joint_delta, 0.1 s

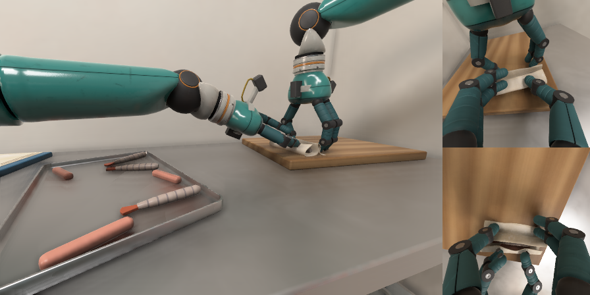R joints 135 86 -112 107 103 -77 -148, 497 -335 888, 1 -10 -100, -98 -18 1, 58, tips 0 -38 146, 12 36 146, -12 38 146. L joints 99 22 -66 78 104 -30 39, 496 -281 900, -2 -93 -38, -96 12 -25, 28, tips 0 23 145, 12 -22 147, -12 -22 147. Torso joints 381. Base. Head -18 12. Camera 183 -29 958, 93 -30 -21, -31 -95 0

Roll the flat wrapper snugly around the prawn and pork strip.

R498495501503499504508501t500500500i500500500m500500500 L500500500499500500499501t500501500i500500500m500500501 B500500500
